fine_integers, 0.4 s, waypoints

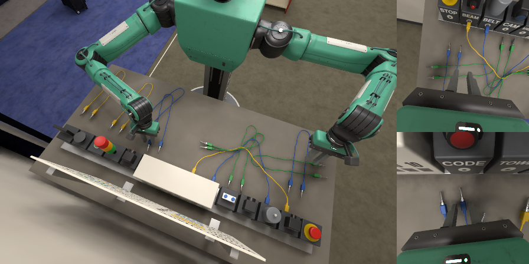R 582 -127 31, 24 5 -97, 18 -98 0, 28. L 466 519 186, 28 0 -96, 0 -100 0, 21. Base. Camera 784 187 819, -38 -13 -91, -37 93 2
58198,-12719,3138,-30785,-2819,-3846,2789,46585,51912,18646,31074,54,4397,2090,0,0,0

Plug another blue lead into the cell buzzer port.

58170,-12739,1749,-30782,-2816,-3882,2789,46556,51916,18649,31074,54,4402,2090,-1,4,-2
